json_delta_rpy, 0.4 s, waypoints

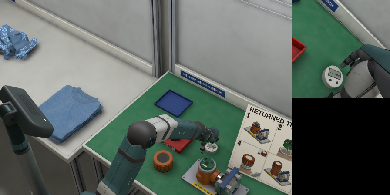R 662 -42 44, 0 0 -100, 100 -9 0, 48, tips 15 3 124, 15 90 126, 6 43 74. Base. Camera -387 -685 1570, 51 49 -71, 66 -75 -5

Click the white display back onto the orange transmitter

{"arm": {"position": {"x": 9.8, "y": -2.0, "z": -4.0}, "rotation": {"roll": 0.4, "pitch": 0.0, "yaw": -0.7}, "thumb": {"thumb_x": 0.1, "thumb_y": 0.3, "thumb_z": 0.0}, "index": {"index_x": 0.0, "index_y": -0.2, "index_z": 0.0}, "middle": {"middle_x": 0.0, "middle_y": 0.2, "middle_z": -0.2}}, "base": {"forward": -0.2, "left": 0.0, "turn_left": 0.0}}
